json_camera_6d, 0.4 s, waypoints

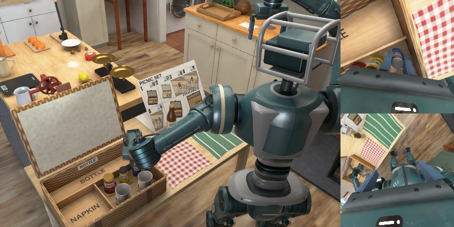R 374 -303 1198, -1 80 60, 100 0 2, 110. L -158 240 1421, -3 69 73, 100 -3 7, 27. Base. Camera 1102, 1 -80 -60
{"right": {"position": [0.374, -0.303, 1.198], "rotation": [-0.018, -0.597, 0.802, 1.000, 0.000, 0.022], "gripper": 0.110}, "left": {"position": [-0.158, 0.240, 1.421], "rotation": [-0.064, -0.726, 0.684, 0.998, -0.026, 0.065], "gripper": 0.027}, "base": [0.000, 0.000, 0.000]}

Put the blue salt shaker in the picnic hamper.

{"right": {"position": [0.374, -0.303, 1.199], "rotation": [-0.018, -0.596, 0.803, 1.000, 0.000, 0.022], "gripper": 0.110}, "left": {"position": [-0.159, 0.244, 1.426], "rotation": [-0.063, -0.728, 0.682, 0.998, -0.024, 0.066], "gripper": 0.018}, "base": [0.000, 0.000, 0.000]}
